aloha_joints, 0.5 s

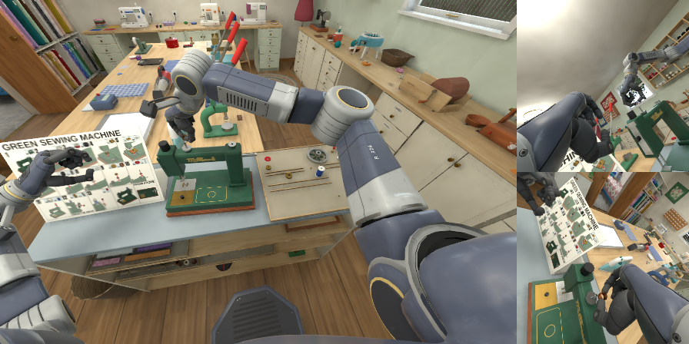R joints 1 99 -81 64 80 -68 24, 569 122 279, 0 0 -100, 76 65 -1, 4, tips 19 32 107, 18 59 108, 6 44 65, -10 42 58, -22 41 53. L joints 63 48 -30 59 126 -93 -76, 515 365 273, 46 -79 -41, -23 34 -91, 12, tips 17 -28 106, 17 -66 108, 6 -43 74, -10 -40 66, -21 -39 59. Torso joints 646. Base. Head -11 50. Camera 110 -13 623, 63 -13 -77, -20 -98 0
[1.100, 0.845, -0.526, 1.029, 2.207, -1.619, -1.321, 0.12, 0.017, -0.028, 0.106, 0.017, -0.066, 0.108, 0.006, -0.043, 0.074, -0.010, -0.040, 0.066, -0.021, -0.039, 0.059, 0.025, 1.725, -1.421, 1.116, 1.388, -1.180, 0.424, 0.04, 0.019, 0.032, 0.107, 0.018, 0.059, 0.108, 0.006, 0.044, 0.065, -0.010, 0.042, 0.058, -0.022, 0.041, 0.053, 0.646, 0.000, 0.000, 0.000, -0.200, 0.869]

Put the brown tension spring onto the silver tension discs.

[1.099, 0.845, -0.526, 1.029, 2.207, -1.619, -1.321, 0.12, 0.017, -0.028, 0.106, 0.017, -0.066, 0.108, 0.006, -0.044, 0.073, -0.010, -0.040, 0.066, -0.021, -0.039, 0.059, 0.006, 1.709, -1.432, 1.109, 1.364, -1.164, 0.446, 0.02, 0.018, 0.033, 0.106, 0.019, 0.055, 0.107, 0.006, 0.044, 0.067, -0.010, 0.041, 0.060, -0.021, 0.041, 0.055, 0.646, 0.000, 0.000, -0.001, -0.199, 0.869]
